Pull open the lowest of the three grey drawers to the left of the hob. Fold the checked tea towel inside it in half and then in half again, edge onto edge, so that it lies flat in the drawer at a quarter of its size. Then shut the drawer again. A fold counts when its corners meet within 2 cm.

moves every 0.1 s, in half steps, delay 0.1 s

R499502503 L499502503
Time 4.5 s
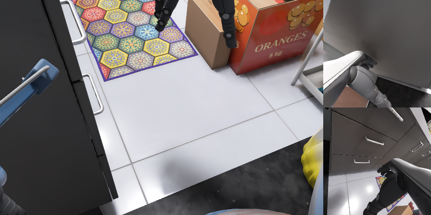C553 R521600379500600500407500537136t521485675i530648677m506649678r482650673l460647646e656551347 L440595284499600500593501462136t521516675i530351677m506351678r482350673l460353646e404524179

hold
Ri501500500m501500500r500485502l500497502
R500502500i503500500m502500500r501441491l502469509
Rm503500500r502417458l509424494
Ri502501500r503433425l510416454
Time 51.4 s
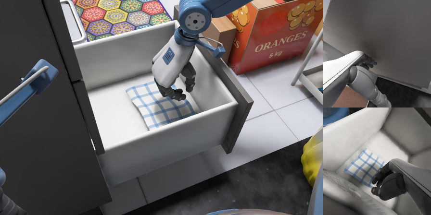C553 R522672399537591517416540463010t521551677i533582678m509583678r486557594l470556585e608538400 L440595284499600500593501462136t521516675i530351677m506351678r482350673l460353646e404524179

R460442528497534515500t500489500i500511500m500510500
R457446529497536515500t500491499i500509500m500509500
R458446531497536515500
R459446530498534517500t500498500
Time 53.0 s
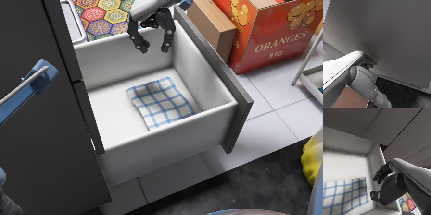C553 R498641413511599497404512524038t521537677i533596678m509596678r486557594l470556585e610512407 L440595284499600500593501462136t521516675i530351677m506351678r482350673l460353646e404524179

R502516499500512500500t500493500i500507500m500507500
R504524498501520502500t500492500i500507500m500507500
R502528499504528503500
R503536496504534503500
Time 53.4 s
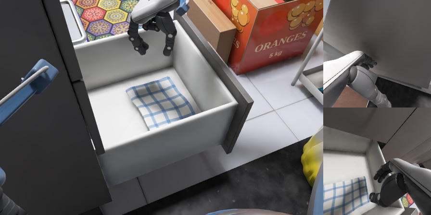C553 R499643413511599496406511532050t521531677i533602678m509603678r486557594l470556585e613519404 L440595284499600500593501462136t521516675i530351677m506351678r482350673l460353646e404524179

R503538496504536503500
R503538496504536503500
R503538496504536503500
R503538496504536503500
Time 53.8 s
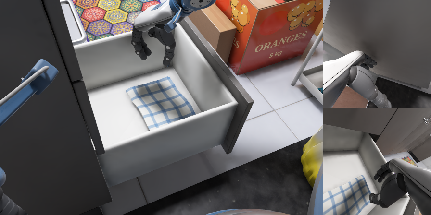C553 R499651412507600495418509557054t521529677i533604678m509604678r486557594l470556585e621540393 L440595284499600500593501462136t521516675i530351677m506351678r482350673l460353646e404524179

R503538496504536503500
R503536496505536502500
R501536497505536502500
R500536500504536503500
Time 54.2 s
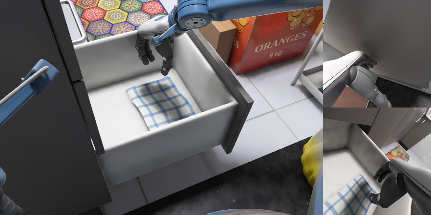C553 R499658411504600496436506577054t521529677i533604678m509604678r486557594l470556585e623559379 L440595284499600500593501462136t521516675i530351677m506351678r482350673l460353646e404524179

R500540500504534503500e485570440
R499556503504526503500e478560449
R498576505504516500500e472552458
R495584512
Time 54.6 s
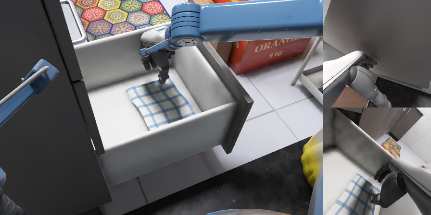C553 R499667412501600497454503589054t521529677i533604678m509604678r486557594l470556585e620574367 L440595284499600500593501462136t521516675i530351677m506351678r482350673l460353646e404524179

R493578513
R497562511
R497550504
R499540503
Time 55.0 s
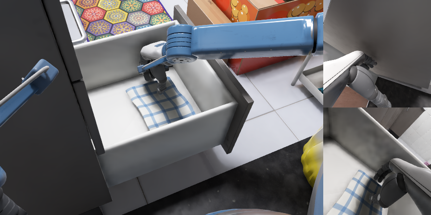C553 R498681414502600497455503589054t521529677i533604678m509604678r486557594l470556585e613581362 L440595284499600500593501462136t521516675i530351677m506351678r482350673l460353646e404524179

R500534500
R500520500
hold
Rt501501500
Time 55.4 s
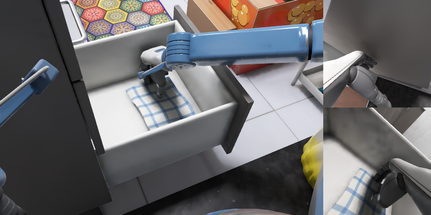C553 R498686414501600498455502589054t521528677i533603678m509603677r486557594l470556585e611584360 L440595284499600500593501462136t521516675i530351677m506351678r482350673l460353646e404524179

hold
Ri501502501
Rt501502500m500502502
R502506499
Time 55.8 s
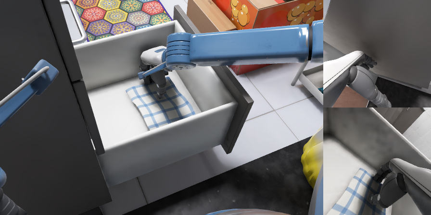C553 R498686414501600498455502589054t521528677i534603678m509603677r486557594l470556585e611584360 L440595284499600500593501462136t521516675i530351677m506351678r482350673l460353646e404524179

hold
Rt501502500m500503501
hold
Ri500502500
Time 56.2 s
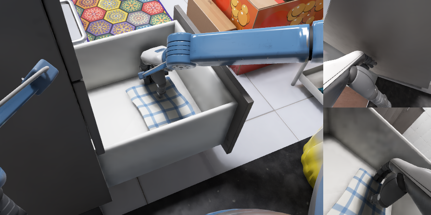C553 R498686414501600499455502589053t521529677i534604678m509604678r486557594l470556585e611584360 L440595284499600500593501462136t521516675i530351677m506351678r482350673l460353646e404524179

Rt501503500i500498500m500499500
Rt500506500i500494500m500494500
hold
Rt500505500i500494500m500494500
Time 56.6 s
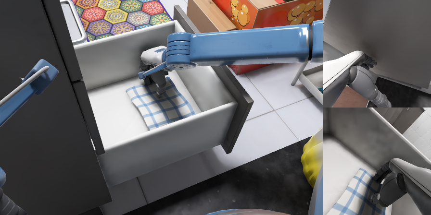C553 R498686414501600498455502589048t521532677i534600678m509601678r486557594l470556585e611584360 L440595284499600500593501462136t521516675i530351677m506351678r482350673l460353646e404524179

Rt500505500i500494500m500494500
Rt500505500i500494500m500494500
Rt500506500i500494500m500494500
Rt500506500i500494500m500494500
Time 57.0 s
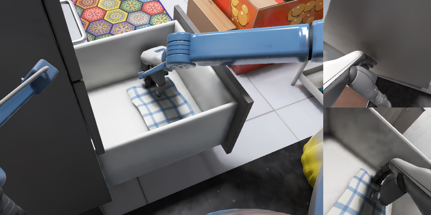C553 R498686414501600498455502589037t521535677i534593678m509594678r486557594l470556585e611584360 L440595284499600500593501462136t521516675i530351677m506351678r482350673l460353646e404524179

Rt500507500i500494500m500494500
Rt500508499i500494499m500494499
Rt500508499i500494499m500494499
Rt500508499i500495500m500494500
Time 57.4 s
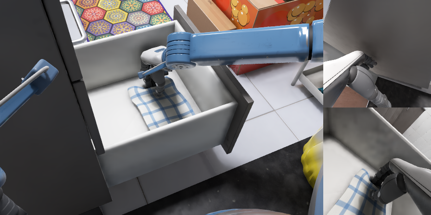C553 R498686414501600498455502589024t521541677i534585678m509587678r486557594l470556585e611584360 L440595284499600500593501462136t521516675i530351677m506351678r482350673l460353646e404524179

Ri500496500m500495500
R501508502500500500500t500501500i500496501m500495500
Ri500495500m500494499
R502508499i500494499m500494499
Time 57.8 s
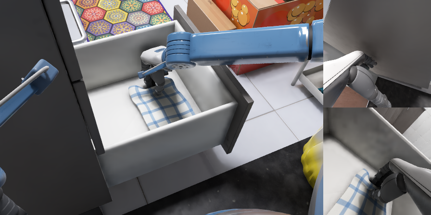C553 R498686414501600498455502589017t521543677i534580679m509581679r486557594l470556585e611584360 L440595284499600500593501462136t521516675i530351677m506351678r482350673l460353646e404524179

Ri500493499m500494499
Rm500494500
Ri499494500m500494500
Rt501502499i499494499m499493499
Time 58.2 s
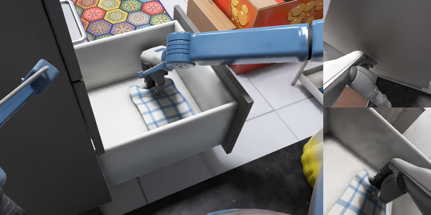C553 R498686414501600498455502589013t520542677i534575678m510577679r486557594l470556585e611584360 L440595284499600500593501462136t521516675i530351677m506351678r482350673l460353646e404524179

Rt501511498i499496499m499495498r500500499
Rt503524494i498492496m499490494r500500496l500500497
Rt504534490i496487494m499486492l500500496
Rt504536488i496486494m498485492r500500496l501500496
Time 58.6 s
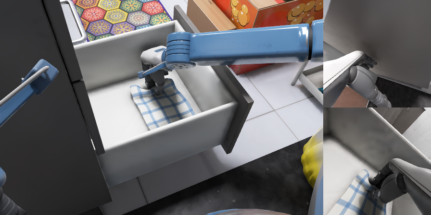C553 R498686414501600498455502589007t520544677i534571678m509574679r486557592l470556583e611584360 L440595284499600500593501462136t521516675i530351677m506351678r482350673l460353646e404524179

Rr500500496l501501496
Ri496486494m498484491r500500496
Rr500501496l500501497
Rt504533488m499484492r500501496l500501497
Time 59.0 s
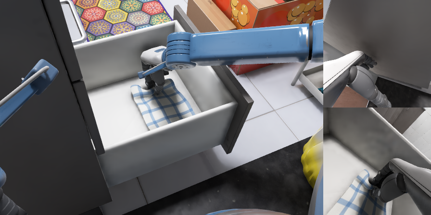C553 R498686414501600498455502589004t521546677i534571678m509573678r486557587l470557578e611584360 L440595284499600500593501462136t521516675i530351677m506351678r482350673l460353646e404524179

Rr499501496l500501497
Rr499501496l500501497
Rl500501497
Rr500502498l500501498
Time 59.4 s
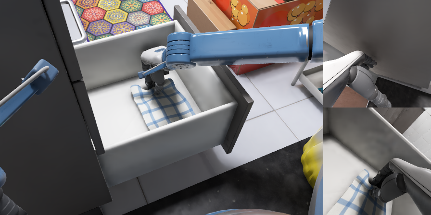C553 R498686414501600498455502589004t521547677i534571678m507572678r486558582l469558574e611584360 L440595284499600500593501462136t521516675i530351677m506351678r482350673l460353646e404524179

R504500498r500502498
R506484490496500497500l500501499
R511464483494500497500t504533488i495485494r499502499e522476520
R514440475491500496500e530464527
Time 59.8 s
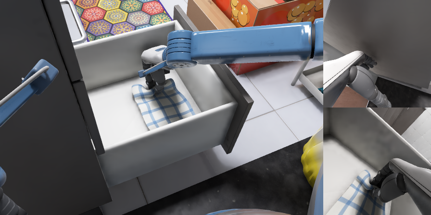C553 R499683413502600496455504589003t521547677i534571678m507572678r486560580l469560572e612583360 L440595284499600500593501462136t521516675i530351677m506351678r482350673l460353646e404524179

R518428470490500494500e534458530
R518424466487500493500t504534488e530456532
R522442459482498491500m500485492
R526470450476498488500
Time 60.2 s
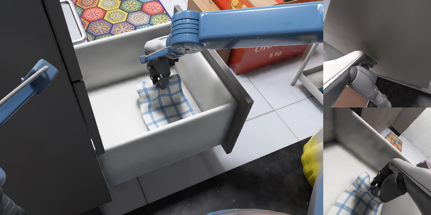C553 R502670407504600491456510589003t521547677i534570678m507571678r485561580l469560572e619575365 L440595284499600500593501462136t521516675i530351677m506351678r482350673l460353646e404524179

R529506447469500484500
R528536449467500484500
R525552457472498485500
R520548465479498491500
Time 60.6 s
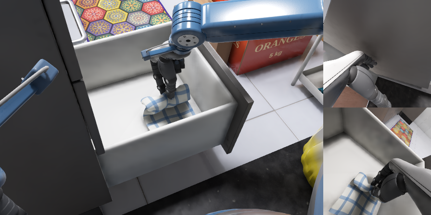C553 R509671394514595471458532585002t521546677i534569678m505570677r485561580l469560572e620572369 L440595284499600500593501462136t521516675i530351677m506351678r482350673l460353646e404524179

R515536472487500493500
R513528477494500497500
R510522481
R508512489
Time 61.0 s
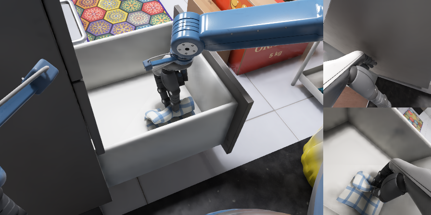C553 R512678388518592464459540582002t521546677i534569678m505569677r485561580l469560572e619574368 L440595284499600500593501462136t521516675i530351677m506351678r482350673l460353646e404524179

hold
hold
R498502501497500499500
hold
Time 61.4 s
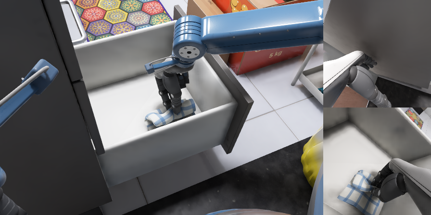C553 R513678387518592464459540582002t521546677i534569678m505569677r485561580l469560572e620574367 L440595284499600500593501462136t521516675i530351677m506351678r482350673l460353646e404524179

R500502500t504533488i496488495m502488493l501499501
R503502496t502521493i498499499m502498497r500498503l502497503
R503502494t501505498i500513501m502514500r500498505l501497508
R503502494t500497499i501518501m501517500r500499508
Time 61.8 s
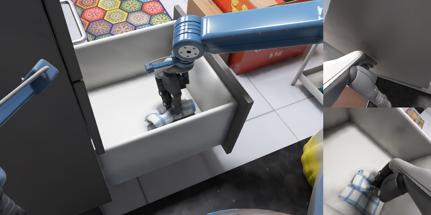C553 R513678386518591463459541582004t521547677i533572678m508572677r485560582l469557574e620574367 L440595284499600500593501462136t521516675i530351677m506351678r482350673l460353646e404524179

R503502494t500494500i500517501m501517501r500499506l500499505
R502502495t500493501i500512499m501512501
R503502494t500497500i500504499m501504501r500500503l501500502
R503502494t499500500i500499499m500499500r500500503l501500502
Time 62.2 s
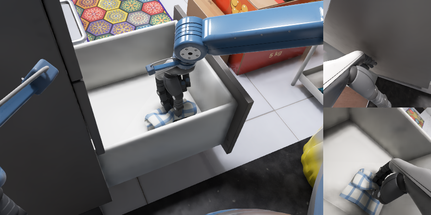C553 R514678385518591463459541582029t521542677i534592678m509593678r486558589l469556581e620574366 L440595284499600500593501462136t521516675i530351677m506351678r482350673l460353646e404524179

R503494494t500501500r500500503l501500503
R501474497
R500452504t500503500i500498500m500498500r500499502e511474521
R496436513500500500500t500506500i500495500m500494500e509466529
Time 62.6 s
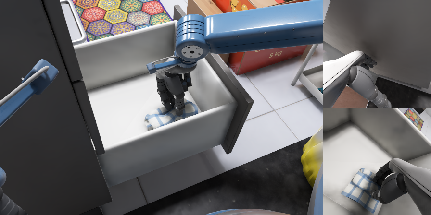C553 R514674384518591464459541582026t521543677i534590678m509591678r486558592l470556584e622573366 L440595284499600500593501462136t521516675i530351677m506351678r482350673l460353646e404524179

R492432531503498501500t500509500i500492500m500491500e505462536
R484436556505494502500t500505500i500496500m500495500
R480446578509490504500t500504500i500495500m500495500
R477454585509490504500t500502499i500499500m500499500
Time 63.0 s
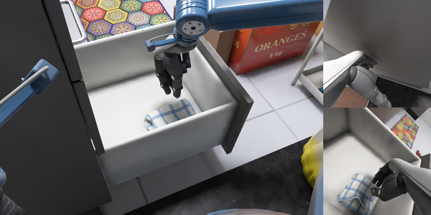C553 R512661392517593468456537582011t521551677i534583678m509583678r486557593l470556584e623565373 L440595284499600500593501462136t521516675i530351677m506351678r482350673l460353646e404524179

R480464574507492505500t501514496i499493498m500494497r500500498l500500498
R485474553505494504500t500501500i500498500m500498500r500500501l500500501
R492486531504496503500t500503499i500498499m500498499r500499500l501500500
R496496513t499493502i500503501m500502502r500500501l501500501
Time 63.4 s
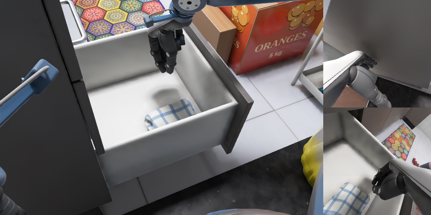C553 R508654406516595473450532581000t522557675i533579677m509579677r486557593l469556584e621560380 L440595284499600500593501462136t521516675i530351677m506351678r482350673l460353646e404524179

Rt500499500i499500500m500500501
Rt501509497i499495499m500496498r500501497l500500498
Rt500498501i501501501m500499500r500500501l500500501
R500502500500498500500t500498501i501502501r500500501l500500501
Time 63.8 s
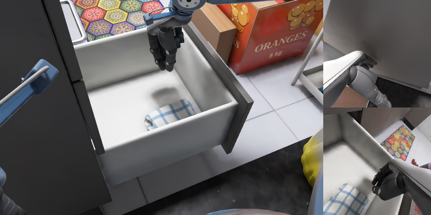C553 R508653407516595474450531581000t522560674i533577677m509577676r486558592l470556583e621559380 L440595284499600500593501462136t521516675i530351677m506351678r482350673l460353646e404524179

R502504499500494500500t500503499i500499499m500498499r500500499l500500499
R504508498499486498500t500498501i500499500m500501500r500500501l501500500
R507514496499478498500r500500501
R509516495499470498500
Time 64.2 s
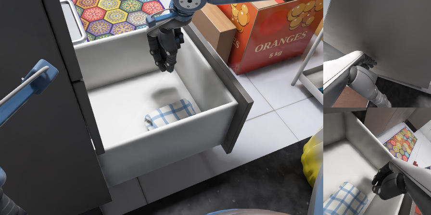C553 R509654406519595475445532577000t522557676i533578678m509577677r486557593l470556584e621558381 L440595284499600500593501462136t521516675i530351677m506351678r482350673l460353646e404524179

R510516493498464496500
R510518493498462496500
R510518493499464498500
R511518490499464498500
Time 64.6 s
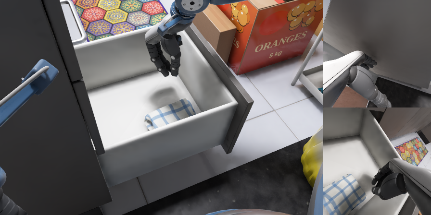C553 R511658405527594480428534560003t521554677i534579678m509579677r486557594l470556585e620552386 L440595284499600500593501462136t521516675i530351677m506351678r482350673l460353646e404524179

R511518490499462498500
R511518492498462496500
R513518491496462497500
R511518492497464499500
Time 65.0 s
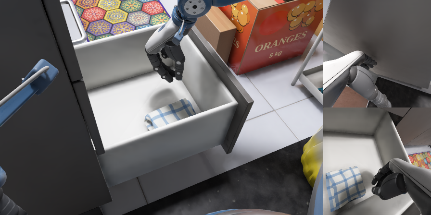C553 R514661403534593488415536538003t521554677i534579678m509579677r486557594l470556585e619547390 L440595284499600500593501462136t521516675i530351677m506351678r482350673l460353646e404524179

R511520490499464498500
R511518490498462496500
R512518489498462496500
R511518492497464499500
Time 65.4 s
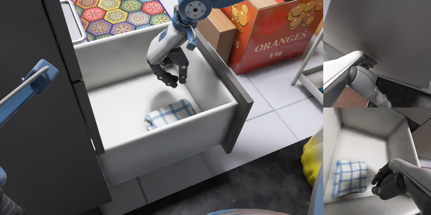C553 R517664402539592498409539513003t521554677i534579678m509579677r486557594l470556585e616543394 L440595284499600500593501462136t521516675i530351677m506351678r482350673l460353646e404524179

R513520491496464497500
R511518492496462497500
R512518489498462496500
R512518489498464496500
